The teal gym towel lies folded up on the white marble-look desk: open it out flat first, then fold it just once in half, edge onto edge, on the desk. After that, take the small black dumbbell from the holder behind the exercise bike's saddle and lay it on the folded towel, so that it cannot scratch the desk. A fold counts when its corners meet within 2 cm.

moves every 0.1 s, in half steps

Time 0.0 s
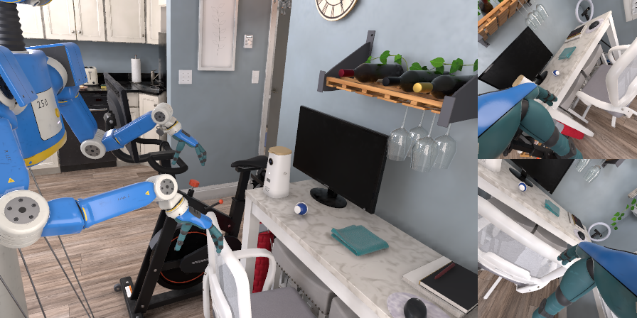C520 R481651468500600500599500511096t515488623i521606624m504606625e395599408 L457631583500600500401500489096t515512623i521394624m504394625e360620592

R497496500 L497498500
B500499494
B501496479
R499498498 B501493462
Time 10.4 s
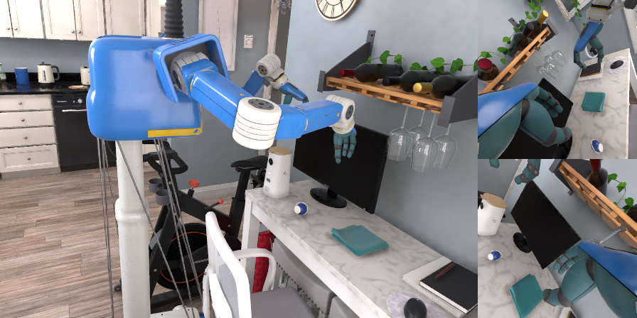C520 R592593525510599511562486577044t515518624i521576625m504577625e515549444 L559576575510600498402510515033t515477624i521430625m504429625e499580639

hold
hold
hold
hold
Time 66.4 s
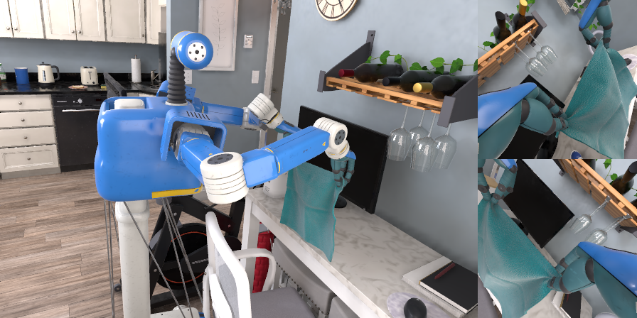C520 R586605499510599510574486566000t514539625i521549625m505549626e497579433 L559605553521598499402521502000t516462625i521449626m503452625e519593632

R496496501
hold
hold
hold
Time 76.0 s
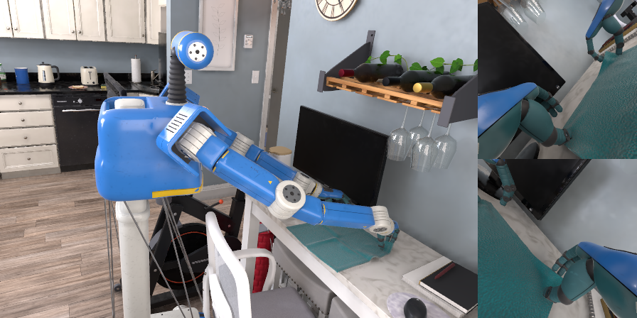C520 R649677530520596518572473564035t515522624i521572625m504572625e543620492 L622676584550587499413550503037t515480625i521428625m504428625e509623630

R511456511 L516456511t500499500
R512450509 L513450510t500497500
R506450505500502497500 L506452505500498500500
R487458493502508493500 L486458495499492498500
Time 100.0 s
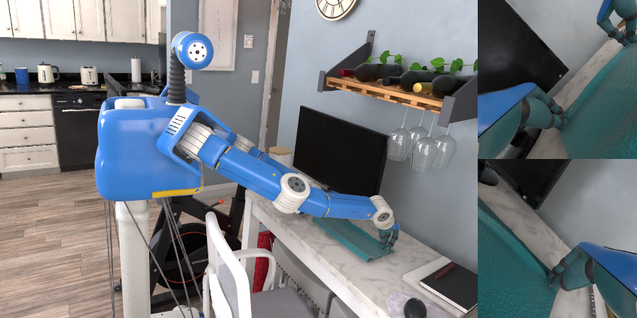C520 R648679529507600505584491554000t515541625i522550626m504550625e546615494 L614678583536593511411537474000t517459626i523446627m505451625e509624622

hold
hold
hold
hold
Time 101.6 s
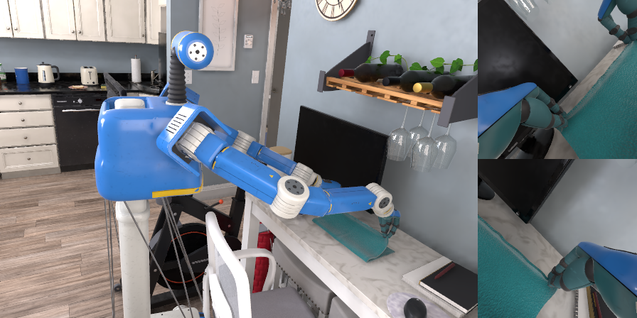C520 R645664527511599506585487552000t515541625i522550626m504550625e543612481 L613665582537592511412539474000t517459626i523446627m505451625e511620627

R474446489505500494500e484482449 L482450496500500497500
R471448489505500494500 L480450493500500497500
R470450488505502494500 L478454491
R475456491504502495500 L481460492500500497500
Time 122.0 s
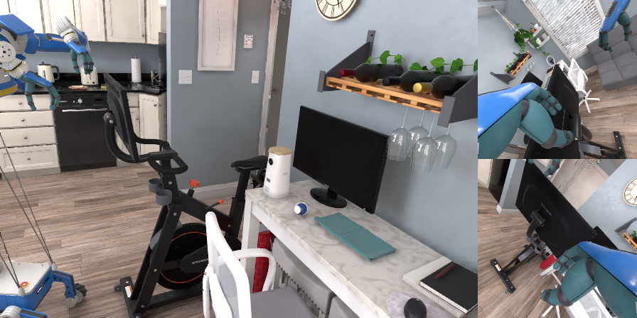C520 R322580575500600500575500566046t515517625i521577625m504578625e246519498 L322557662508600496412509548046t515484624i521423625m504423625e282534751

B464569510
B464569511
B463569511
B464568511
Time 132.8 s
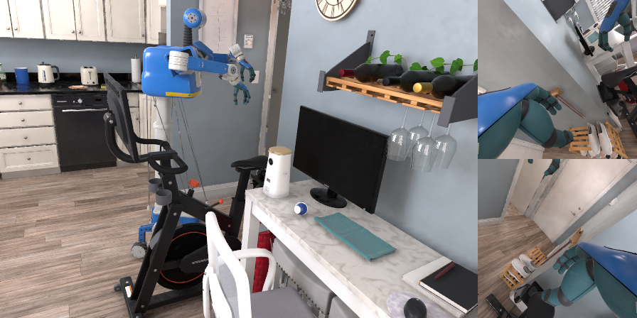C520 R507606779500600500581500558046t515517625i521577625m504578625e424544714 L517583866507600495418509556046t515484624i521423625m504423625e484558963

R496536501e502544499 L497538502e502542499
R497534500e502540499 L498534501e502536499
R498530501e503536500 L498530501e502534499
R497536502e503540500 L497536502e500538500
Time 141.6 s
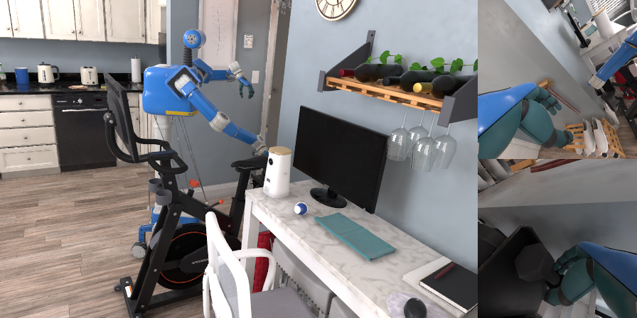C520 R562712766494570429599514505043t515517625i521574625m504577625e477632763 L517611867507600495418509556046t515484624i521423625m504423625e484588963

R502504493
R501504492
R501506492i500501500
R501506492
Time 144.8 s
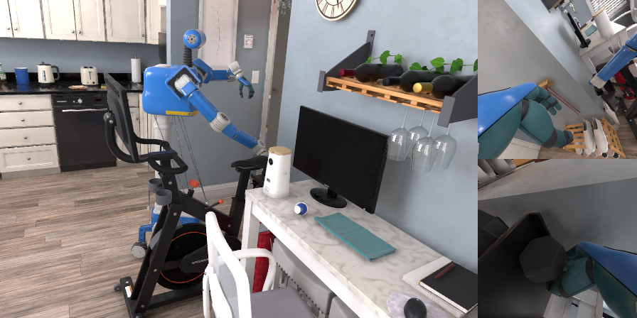C520 R563718761493570429599514505027t515534625i521571626m504581626e478634766 L517611867507600495418509556046t515484624i521423625m504423625e484588963

Rt500504500
Rt500500499i500498500
Rt501510496i500491498m500495499
Rt502520492i500484496m500491498
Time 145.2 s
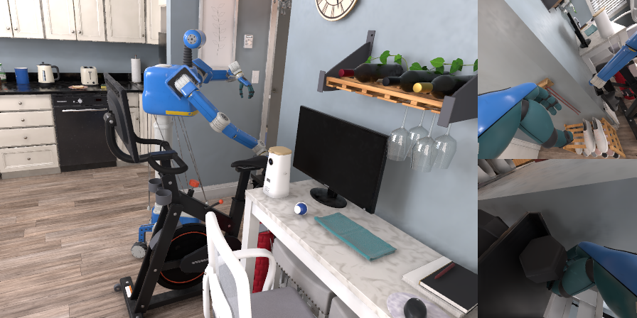C520 R563718761493570429599514505023t515537624i521569625m504580625e478634766 L517611867507600495418509556046t515484624i521423625m504423625e484588963

Rt503526488i499481494m500489497
Rt503525489m500489498
Ri499485495
hold
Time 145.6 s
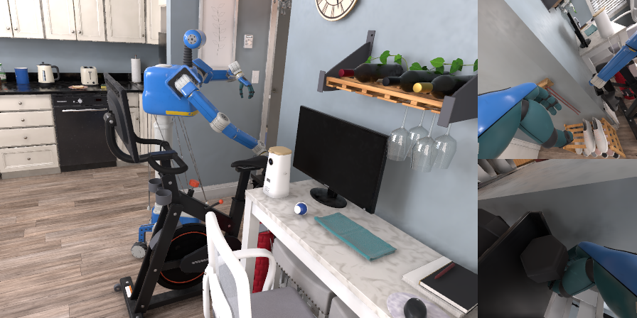C520 R563718761493570429599515505020t515538623i521567625m504580625e477634766 L517611867507600495418509556046t515484624i521423625m504423625e484588963

hold
hold
hold
hold
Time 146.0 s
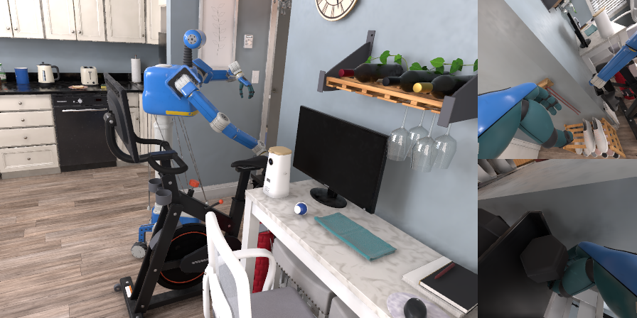C520 R563718761493570429599515505020t515538623i522566625m504580625e477634766 L517611867507600495418509556046t515484624i521423625m504423625e484588963

R497490500
R496484501
R495474504
R495466509
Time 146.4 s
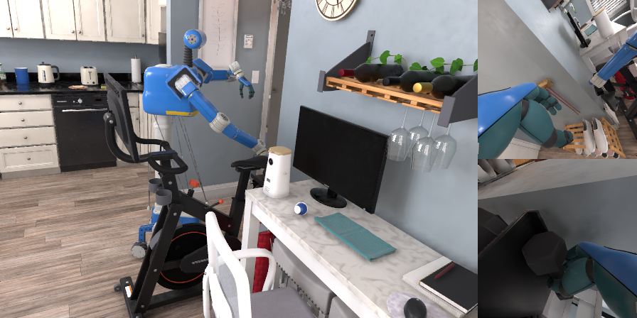C520 R563716761493570429599515505019t517539623i522567625m504579625e477634764 L517611866507600495418509556046t515484624i521423625m504423625e484588963

R493464510
R491462512
R495466509t500521491i498483495
R496474508
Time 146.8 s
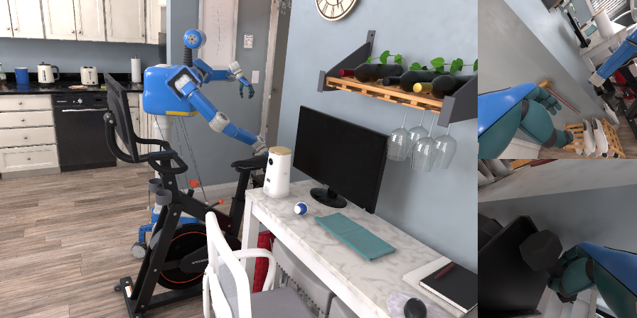C520 R562711762493570429599515504019t518540623i521568625m504578625e476632761 L517611866507600495418509556046t515484624i521423625m504423625e484588963

hold
R497488502
R497490502
hold
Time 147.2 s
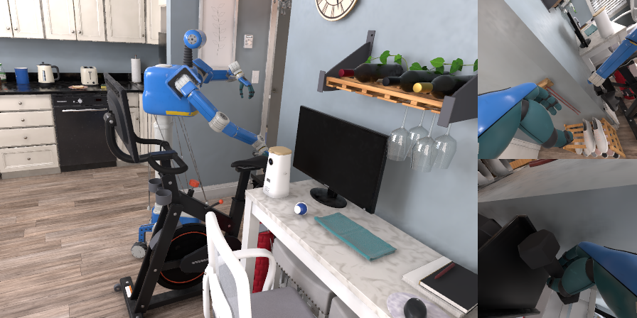C520 R562710762493570429599515504018t518540623i521568625m504577625e476632760 L517611866507600495418509556046t515484624i521423625m504423625e484588963

Rt498521490i500482494m501493498
hold
R496490505
hold
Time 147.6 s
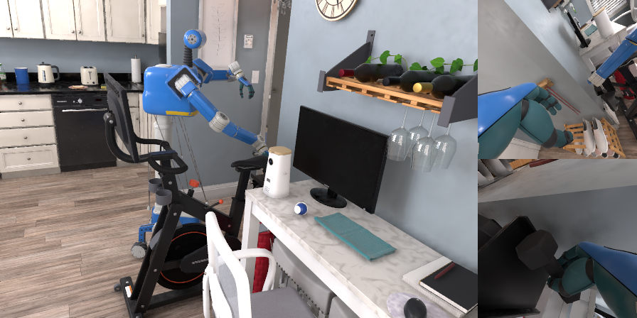C520 R562710763493570429599515504018t518540623i522568625m505578624e476632760 L517611866507600495418509556046t515484624i521423625m504423625e484588963

Rt498520491
hold
R497490502
hold
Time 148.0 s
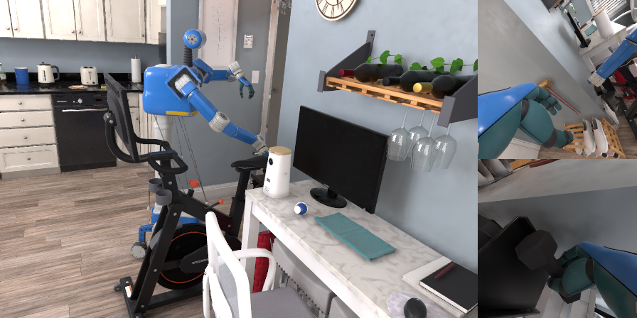C520 R562710763493570429599515504018t517540623i522568625m505578624e476632760 L517611866507600495418509556046t515484624i521423625m504423625e484588963

R495488504502502499500
R495484506
R496480511503506498500
R497474515503508498500t497520491
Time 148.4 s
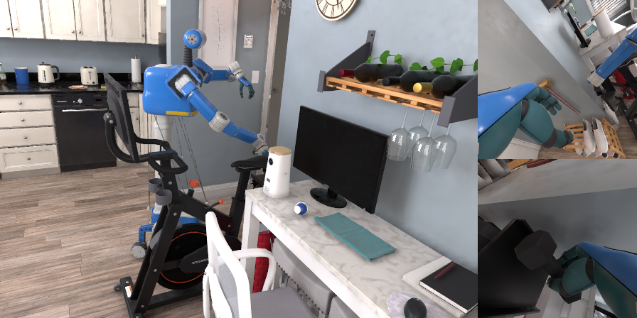C520 R561708764491571430599514501018t517540623i522568625m505578624e476632760 L517611866507600495418509556046t515484624i521423625m504423625e484588963

R495472516504510499500
R493470518504510499500
R495474516504508499500
R495476514503506498500
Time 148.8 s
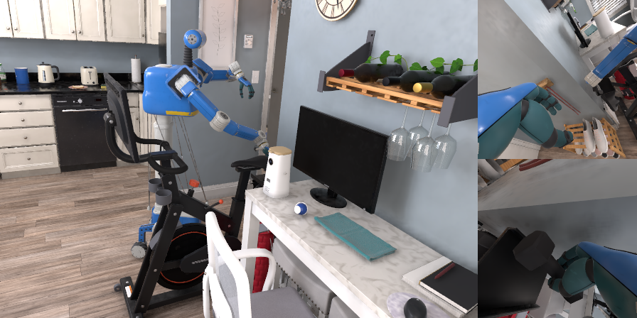C520 R561705767487572432599514496017t516540623i522567625m505577624e477631760 L517611866507600495418509556046t515484624i521423625m504423625e484588963

R496482508502504499500e511492504
hold
hold
hold
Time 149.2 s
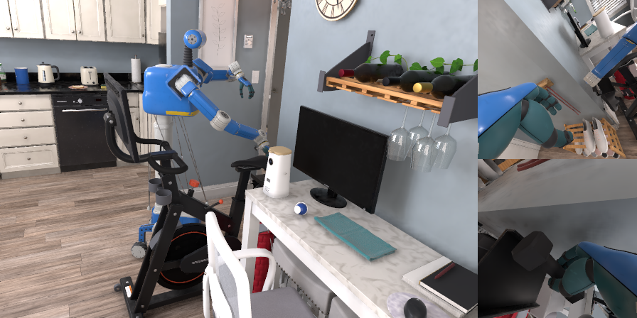C520 R561704767486573433599514494017t516540623i522567625m505577624e478630760 L517611866507600495418509556046t515484624i521423625m504423625e484588963

R493490513
R488488527
R482488542
R478488550t499518492
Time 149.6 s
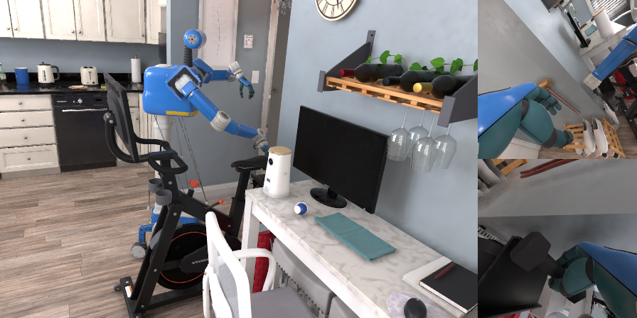C520 R559703773486573433599514495016t515541622i522567625m505577624e478631761 L517611866507600495418509556046t515484624i521423625m504423625e484588963

R475488557
R472486562502500499500
R467486566504500499500t500519492i498482494m500493499
R463486566506500498500
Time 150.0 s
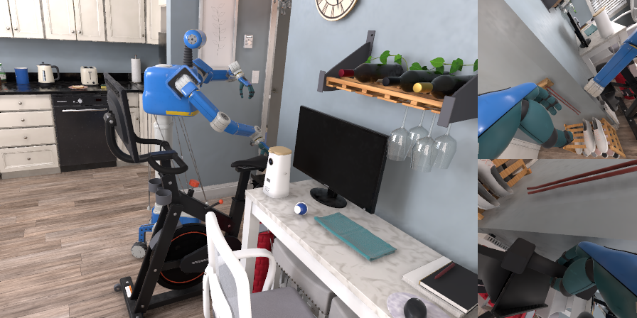C520 R553702786486574434599514495009t514544621i522566625m505571623e478633764 L517611867507600495418509556046t515484624i521423625m504423625e484588963

R461488568506500498500i498481493
R461488568504498499500t502514494m500497500e503508520
R461486570507498500500t501509496i500487495e504506522
R461486568t501508497e501508522
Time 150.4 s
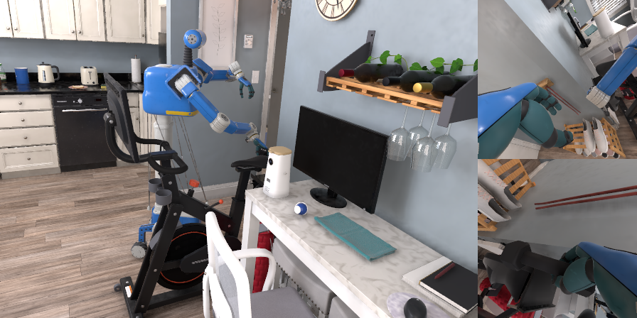C520 R546701800487576436599513496000t514550620i521558622m505568623e477635768 L517611867507600495418509556046t515484624i521423625m504423625e484588963

R460482566507500500500t501510496i500488496
R458476560510498500500i499488496m499499500
R458452537513496500500t501511496
R457428513516494501500t501512495i499487495m500498499
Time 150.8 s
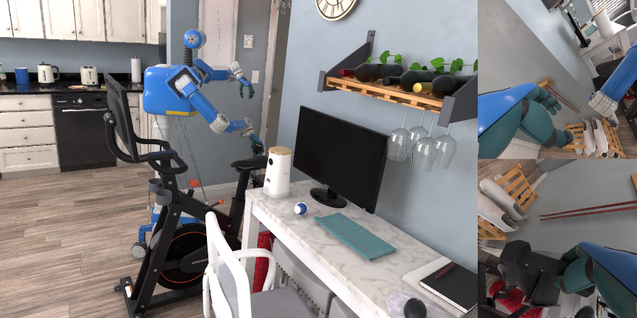C520 R538696811489580441599514500000t514549621i521558623m504567623e476637769 L517611867507600495418509556046t515484624i521423625m504423625e484588963

R458410494517494499500
R459406489518492501500e488476439
R461408482517494502500e488472441
R462408476516494501500e485470441
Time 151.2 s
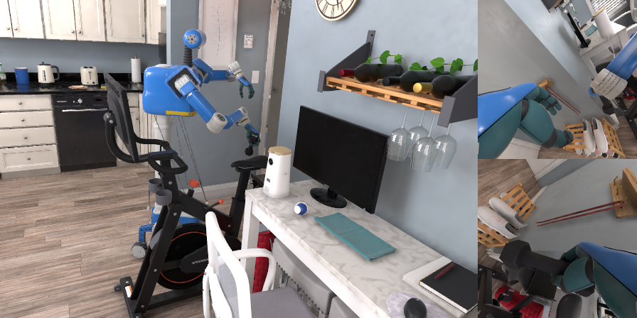C520 R530678808491586450599514506000t514549621i521558623m505566622e473633757 L517611867507600495418509556046t515484624i521423625m504423625e484588963

R465414461513496500500e480470437
R466416446508498501500e474466434
R468420436507498502500e469462433
R469420433506498501500e464458434
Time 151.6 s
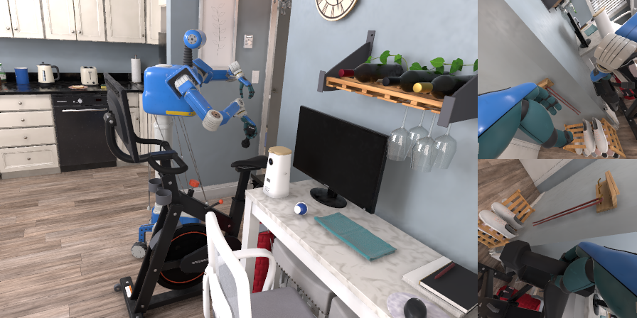C520 R523663797492589455599514510000t514549621i521558623m505566622e468626743 L517611867507600495418509556046t515484624i521423625m504423625e484588963

R469424433506500501500e463454435
R467422434507500500500t502512495m500498500
R468422436507498500500
R467420434506498501500
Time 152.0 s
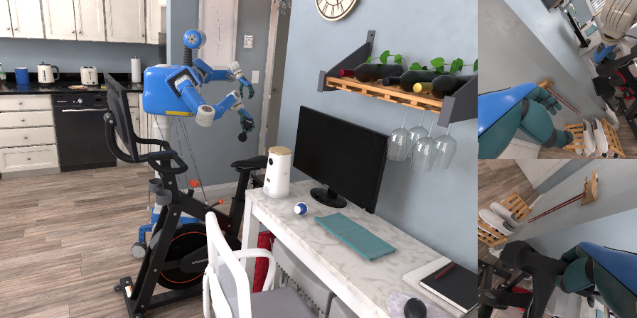C520 R517649783493590458598513512000t514549621i521558623m505565622e458616730 L517611866507600495418509556046t515484624i521423625m504423625e484588963

R467420434507500502500
R468424439507500502500
R475436451
R480450465503500500500
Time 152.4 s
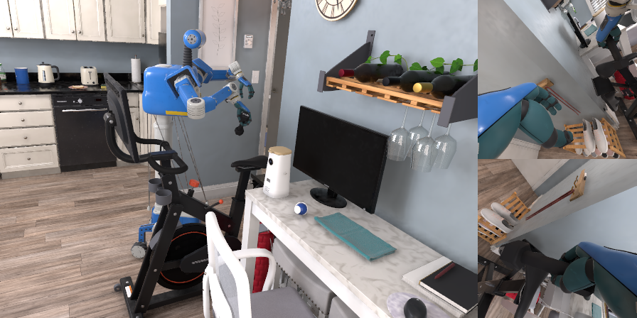C520 R511636771492592460598514512000t514549621i521558623m505565622e447604720 L517611866507600495418509556046t515484624i521423625m504423625e484588963

R489468483
hold
R500492503502500499500
Rt503512495i499486495m500498499
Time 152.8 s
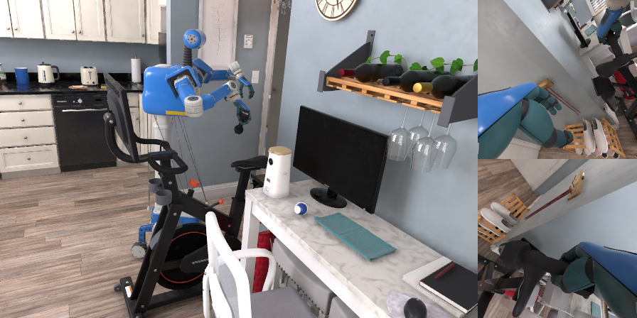C520 R511634770492592461598514513000t514549621i521558623m505565622e444602718 L517611866507600495418509556046t515484624i521423625m504423625e484588963

hold
R496488505503500500500
R496484508508500501500
R496480511514500502500
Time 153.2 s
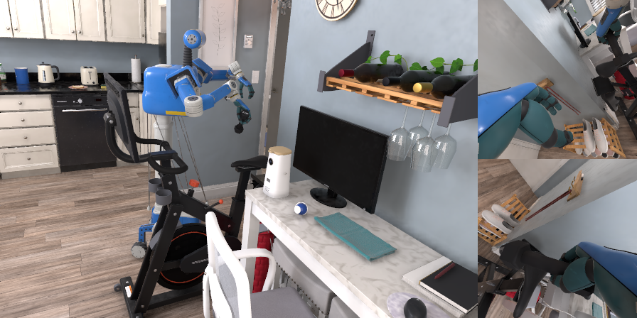C520 R511633770492593464598514513000t515548621i521558623m505563621e444602718 L517611866507600495418509556046t515484624i521423625m504423625e484588963

R495474516521500501500
R496468521525500503500e495494496
R495466524528500504500e496496498
R495466524528498504500e493500498
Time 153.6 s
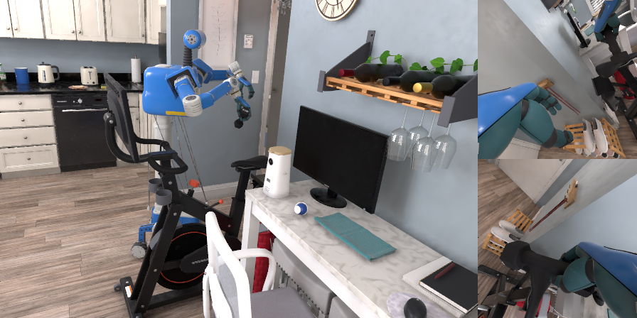C520 R511629775489597480598514516000t515548621i521558623m505563621e442601718 L517611866507600495418509556046t515484624i521423625m504423625e484588963

R495468524530498502500e493504500
R494468522529500505500
R494468522529500505500
R497466522530500502500
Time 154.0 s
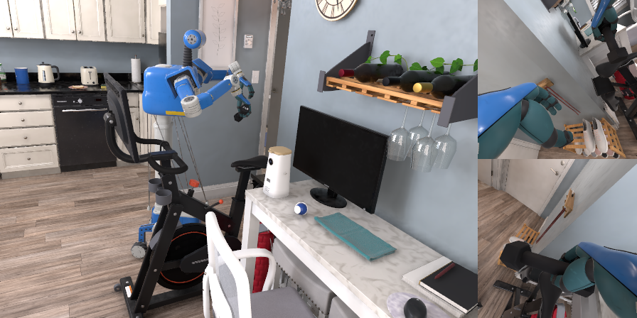C520 R510624780486599499597514519000t515548621i521558623m505563621e441602717 L517611866507600495418509556046t515484624i521423625m504423625e484588963

R497466522530500502500
R494468522528500504500
R494468522529500505500
R494468522529500505500
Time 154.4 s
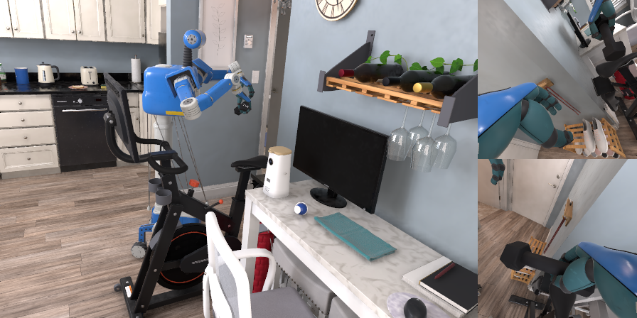C520 R510619785483597519597513522000t514548621i521558623m505563621e440605718 L517611866507600495418509556046t515484624i521423625m504423625e484588963

R497468522528500504500
R497470522528500504500
R494470522528498504500
R494470522528498504500
